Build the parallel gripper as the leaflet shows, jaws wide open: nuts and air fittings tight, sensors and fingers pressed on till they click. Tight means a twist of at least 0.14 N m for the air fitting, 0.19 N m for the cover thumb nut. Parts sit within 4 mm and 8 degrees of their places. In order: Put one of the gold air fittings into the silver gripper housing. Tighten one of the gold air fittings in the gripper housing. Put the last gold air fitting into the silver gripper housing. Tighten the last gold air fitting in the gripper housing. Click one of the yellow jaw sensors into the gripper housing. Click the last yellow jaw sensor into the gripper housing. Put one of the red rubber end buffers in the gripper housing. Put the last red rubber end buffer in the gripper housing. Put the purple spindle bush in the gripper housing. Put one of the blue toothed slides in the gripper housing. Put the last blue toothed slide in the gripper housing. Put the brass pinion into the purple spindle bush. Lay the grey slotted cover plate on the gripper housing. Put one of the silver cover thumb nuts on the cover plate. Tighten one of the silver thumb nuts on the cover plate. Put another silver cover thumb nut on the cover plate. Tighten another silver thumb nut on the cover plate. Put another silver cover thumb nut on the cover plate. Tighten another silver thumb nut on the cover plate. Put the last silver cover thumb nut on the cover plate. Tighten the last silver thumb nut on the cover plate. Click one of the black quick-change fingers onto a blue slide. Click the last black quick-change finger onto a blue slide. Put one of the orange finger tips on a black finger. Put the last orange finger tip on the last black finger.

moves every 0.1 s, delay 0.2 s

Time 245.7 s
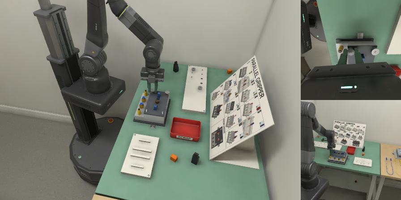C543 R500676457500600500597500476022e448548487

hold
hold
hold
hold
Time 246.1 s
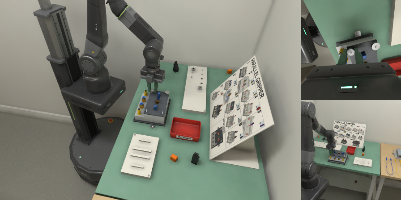C543 R500676457500600500594500467022e447548487

R500500500500512500500
R500500500500523500500
R499500500500525500500
R499500500500521500515
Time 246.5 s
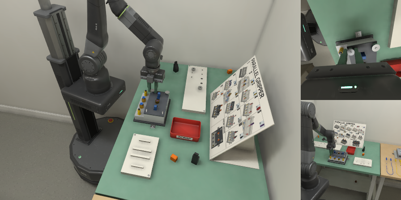C543 R500676457500600500593500464022e448548487

R499500501500513500508
hold
hold
hold
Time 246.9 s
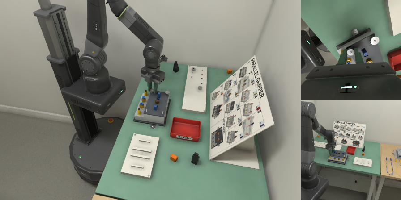C543 R500676457500600500580500440022e447548487

hold
hold
hold
R500489500
R502479500500498500500
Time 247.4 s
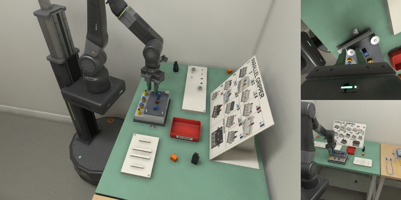C543 R500676458500600500579500439030e447548488

R516482505500488500500
R533492510500477500511
R540500512500469500500
R538503511500466500500
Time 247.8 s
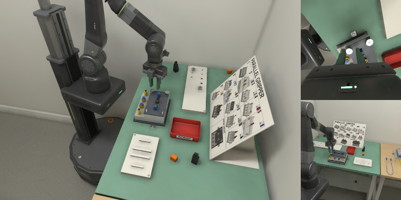C543 R505670459500600500586500449030e444547489

R535503510500466500500
R534503509500466499500
R532504509501466499500
R531504508501466500500
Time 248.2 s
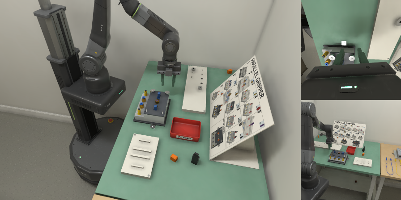C543 R522671464499600500600501497041e456550489

R531504508500466500500
R531504509500466499500
R531504510500465499500
R532504509500465500500
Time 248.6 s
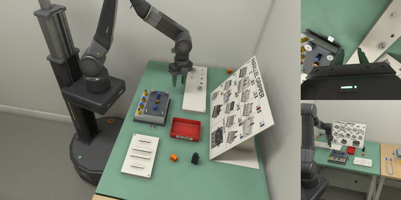C543 R536673467499600500588501547041e467555490

R533504509500466500500
R534504509500466499500
R536506511500466499500
R536508511500468500500
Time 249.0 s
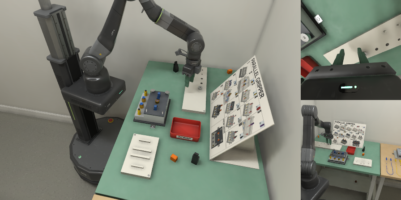C543 R551675472499600500553500585041e478560491

R529511509500476500500
R519513506501484499500
R509510502501492499500
R502506500500497499500
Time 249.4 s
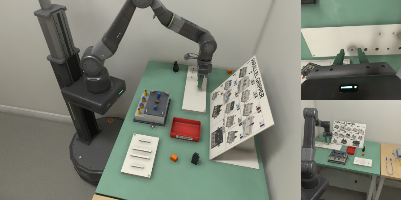C543 R565680476499600500514500599041e489568493

hold
hold
hold
hold
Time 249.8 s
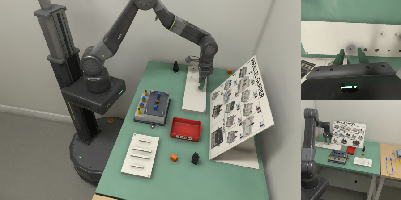C543 R566682476500600500509500600041e492571493

hold
R498499499
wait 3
R499505500500502500500
R499510500500504500500
R499511499500503500500
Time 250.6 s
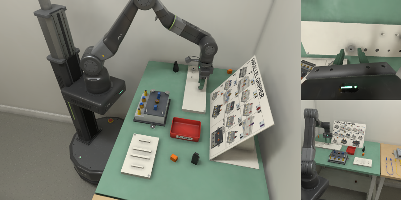C543 R566682476500600500509500600041e491571493

R499509499
R498505499
hold
hold
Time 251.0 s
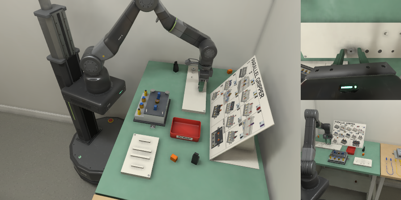C543 R566687476500600500512500599041e494573493

R499499500500500500460
R499499500500500500460
R499499500500500500460
R499499500500500500469
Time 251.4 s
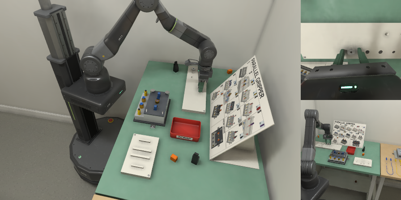C543 R566687476500600500512500599041e494573493

hold
hold
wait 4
R499490499
R497481497500499500500
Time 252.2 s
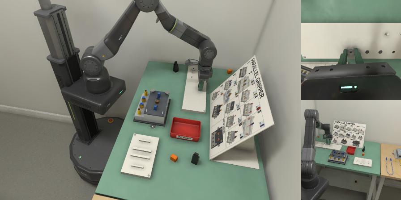C543 R566687476500600500512500599022e494573493

R484477485500491500500
R470479471500481500500
R461482461500472500500
R458484458500467500500
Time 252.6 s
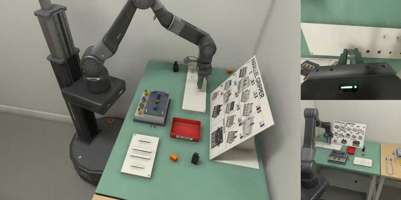C543 R562680472500600500503500600022e490569492

R459487458500465500500
R461488460500464500500
R462490461500464500500
R462491462499465500500
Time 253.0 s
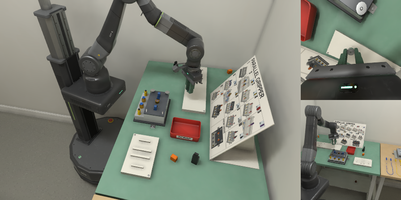C543 R544674454500600501455500589022e477561484

R460491461499465501500
R459489460499464501500
R458489458500465500500
R457492459500469500500
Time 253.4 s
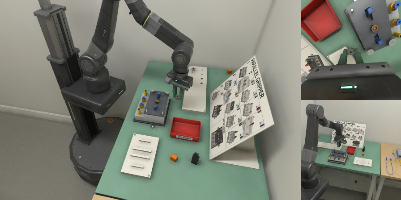C543 R528670437500600501416500554022e467556478

R466499467499477500500
R478505478499485500500
R491506490
R498504497
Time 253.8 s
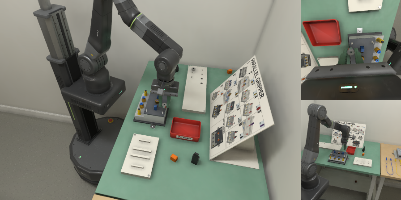C543 R512668421500600501401500516022e459554472

R500502500
R500501501
hold
R500500501
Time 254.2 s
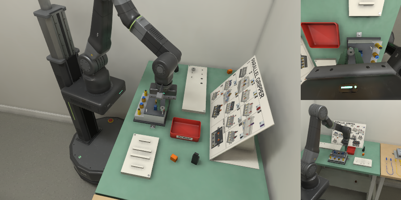C543 R511670419500600500401500513022e459554470

R500500500500499500500
hold
R499499501500500500500
hold
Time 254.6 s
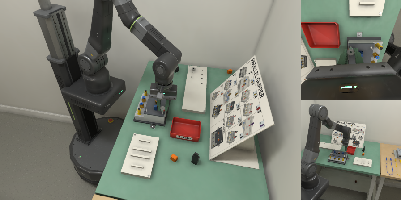C543 R511670419500600500401500512022e459554470

hold
R499502500
R499504501
R499505501
R500505501
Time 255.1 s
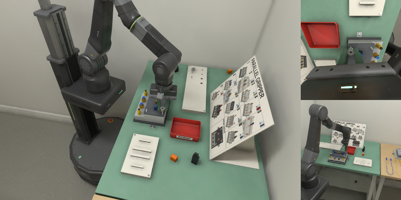C543 R511671419500600500401500512022e460554470

R500505500
R499505500
R499505501
R499505501
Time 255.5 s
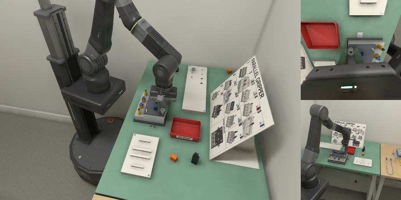C543 R511674419500600500401500512022e461555469

R499505501
R499505500
R499505500
R499500500
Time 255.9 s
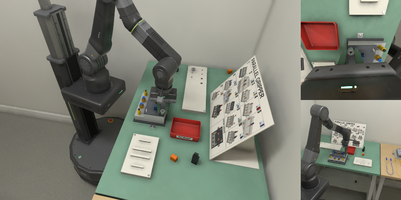C543 R511675419500600500401500512022e462556469

hold
hold
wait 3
R499500501500513500500
R499501501500527500500
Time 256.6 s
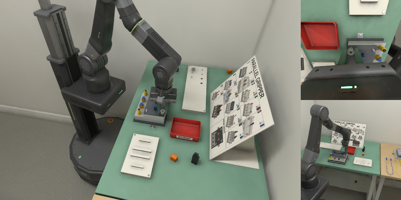C543 R511675419500600500401500512022e462556469

R499501500500540500500
R499501500500549500500
R499501500500554500500
R499501500500555500500
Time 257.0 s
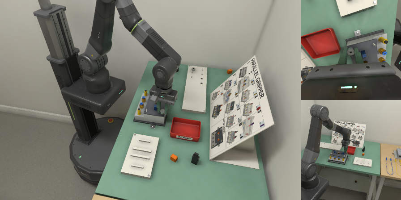C543 R511675419500600500412500547022e462556469

R499501500500554500500
R499501500500554500500
R499501500500555500500
R499501500500555500500
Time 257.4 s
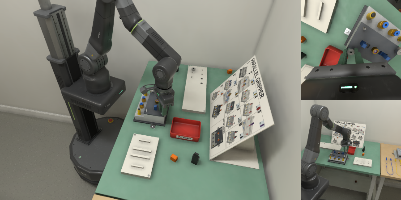C543 R511675419500600500472500596022e462556469

R499501500500554500500
R499501500500554500500
R499501500500555500500
R499501501500555500500
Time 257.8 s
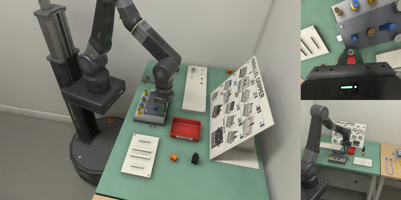C543 R512675419500600500551500586022e462556469

R499501501500554500500
R499501501500554500500
R499501501500555500500
R499501501500555500500
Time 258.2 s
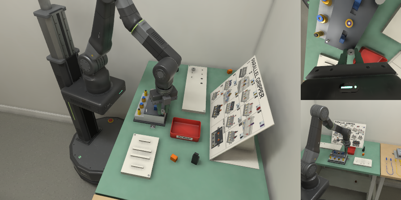C543 R511675419500600500598500522022e462556469

R499501501500555500500
R500501500500555500500
R500501500500554500500
R499501500499554500500
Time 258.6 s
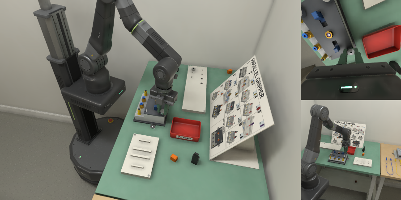C543 R511675419499600500583500444022e462556469

R500501500499555500500
R500501500500553500500
R500501500500544500500
R500501500499533500515
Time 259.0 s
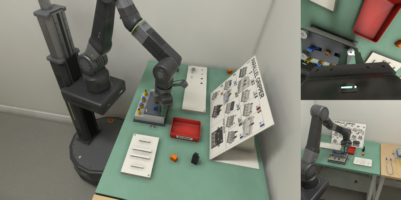C543 R511675419499600500516500401022e462556469

R500501500499519500507
hold
R499501500500501500500
R499500501
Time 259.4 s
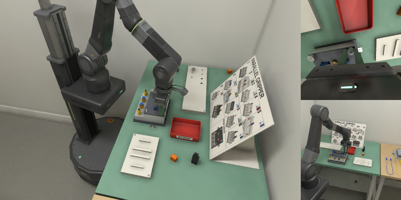C543 R511675419499600500467500406025e462556469

hold
R499499501500498500500
R499499501500486500500
R500499501500472500500
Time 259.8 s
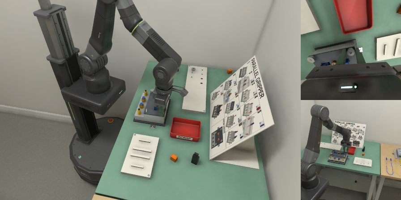C543 R511676419499600500466500406029e463556468

R500499501500458499500
R499499500500448499500
R499498500500443500500
R499498501500442500500
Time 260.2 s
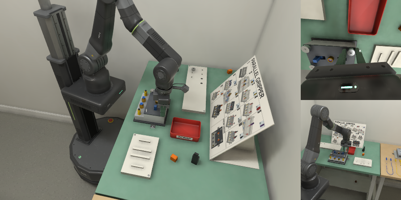C543 R512676419500600500504500400029e463556468

R499499501500441500500
R499499500500441500500
R500500500500442500500
R500500501500442500500
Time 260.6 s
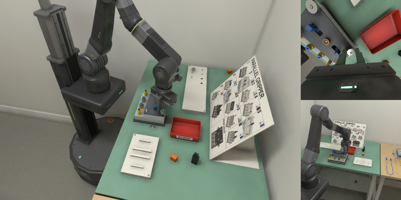C543 R511676419500600500579500439029e462556469

R499500501500442500500
R499499500500442500500
R499499500500441500500
R499499501500441500500
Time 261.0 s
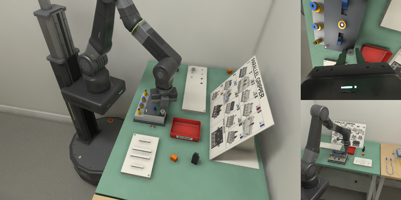C543 R512676419500600500598500521029e462556469

R499499501500442500500
R499499500500442500500
R499499500500442501500
R499500501500442500500
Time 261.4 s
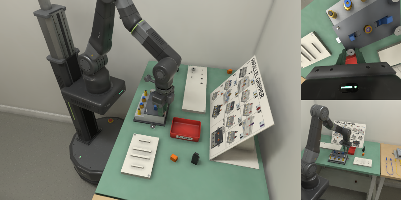C543 R511676419500600500546500589029e462556469

R500500501500441500500
R499499501500441500500
R499499501500442500500
R499499501500442500500
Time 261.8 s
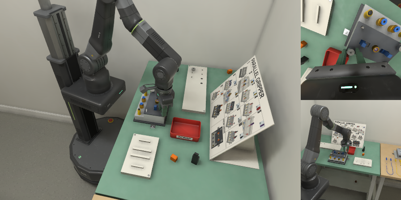C543 R511676419500600500461500592029e462556468

R500499501500442500500
R500499501500441500500
R499500500500441500500
R499500500500444499500
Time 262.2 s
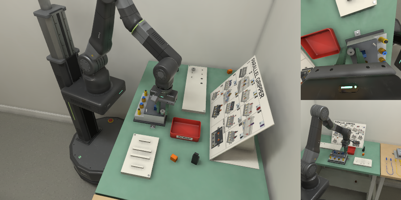C543 R512675419499600500404499529029e462556469

R499499500500453499500
R499499501500465500471
R499499501500480500500
hold
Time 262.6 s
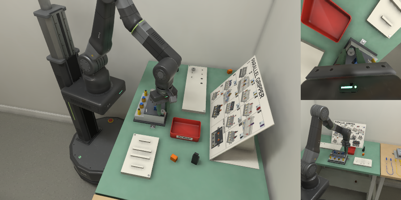C543 R512676419500600500413500450029e462556469

hold
hold
hold
hold
hold
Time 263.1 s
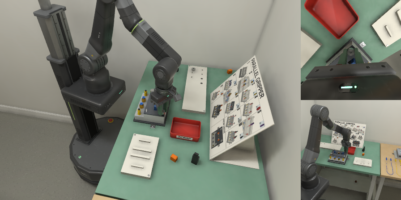C543 R511676419500600500423500436022e462556469

R500499502
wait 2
R500499502500513500500
R500499502500529500500
R500499502500543500500
R500499502500553500500
R500499502500558500500
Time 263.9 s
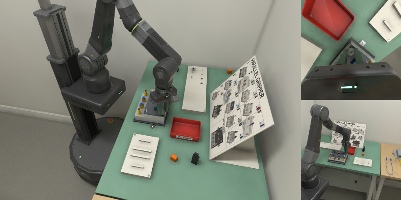C543 R511676419500600500412500453022e462556469

R501500502500559500500
R501500502500559500500
R500500502500559500500
R500500502500559500500
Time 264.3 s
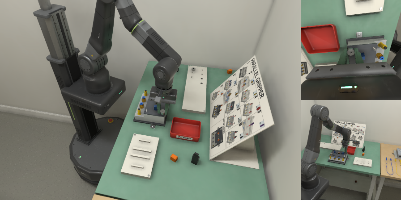C543 R511676419500600500405500532022e462556469

R500500502500559500500
R501500502500559500500
R501500502500559500500
R501500502500559499500
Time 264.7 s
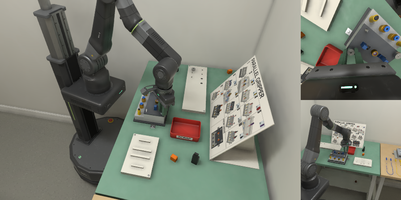C543 R511676419500600500464500593022e462556469

R501500502500559499500
R501500501500559499500
R501500501500559500500
R501500501499559500500
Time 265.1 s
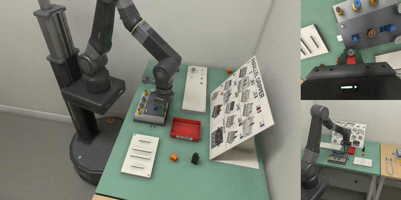C543 R511676419500600500549500587022e462556469

R500500502499559499500
R500500502499559499500
R500500502500559500500
R500500502500559500500
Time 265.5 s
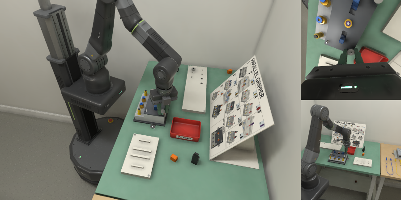C543 R511676419500600500598500518022e462556469

R500499501500559499500
R500499501500559499500
R500499501500559499500
R500499501500559499500
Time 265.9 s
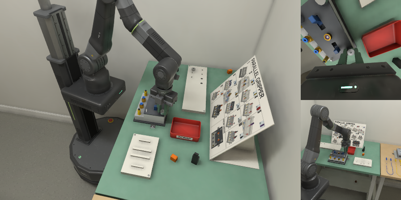C543 R511676419499600500577500436022e462556469

R501499501500557500500
R500499501499548500500
R500499501499536499514
R500499501500520499507
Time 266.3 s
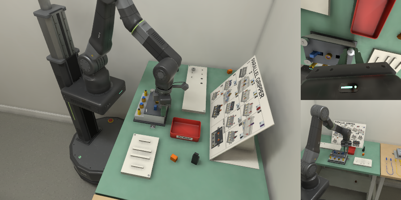C543 R511676419499600500500500400022e463556468

hold
hold
hold
hold
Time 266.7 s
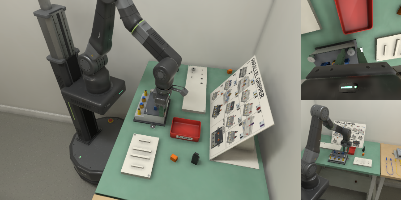C543 R512676419500600500467500406034e462556469

R499499501500498500500
R499499501500487500500
R500500501500473500500
R500500501500458500500
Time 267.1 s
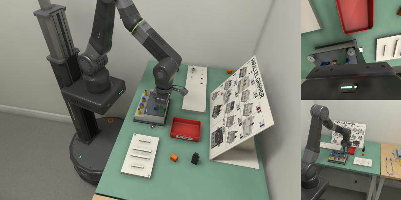C543 R512676419500600500470500404029e462556469

R499499500500447500500
R499499500500442500500
R499499500500442500500
R499499501500442500500
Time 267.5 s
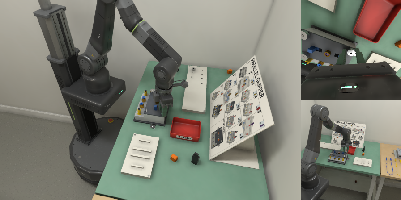C543 R512676419499600500536500407029e463556469

R499499501500441500500
R499500501500441500500
R499500500500442500500
R499499500500442500500
